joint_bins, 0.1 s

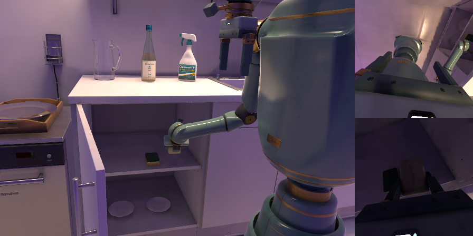R joints -1 14 11 83 -8 -92 125, 294 -551 630, -10 -76 -65, -99 14 0, 60. L joints 143 3 -101 116 151 -79 123, 282 -42 1073, 0 0 -100, 0 -100 0, 110. Torso joints 286. Camera 592 561 1132, -26 -92 -29, -97 25 5

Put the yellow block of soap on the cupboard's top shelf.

132 132 131 111 128 137 132 106 128 128 128 128 128 128 128 255 128
